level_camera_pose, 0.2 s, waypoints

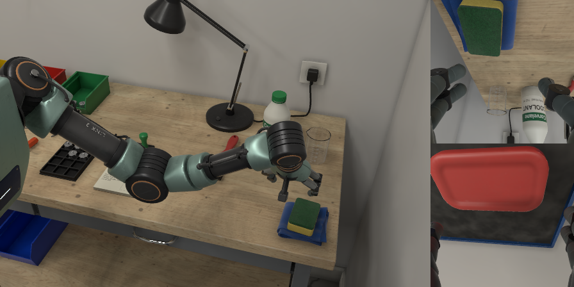R 55 674 141, 29 93 -23, 29 15 95, 126, tips 0 -75 146, 12 74 147, -12 74 147. L 194 718 789, 21 86 47, -93 3 37, 79, tips 0 48 146, 12 -47 147, -12 -48 146. Camera 877, 1 61 80, 100 -1 0
R514669285529593477529515595126t500500500i500500500m500500500 L548680447521586547407503537079t500500500i500500500m500500500

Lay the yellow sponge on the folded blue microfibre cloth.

L547678447522585547407503537078t500501499m500500499
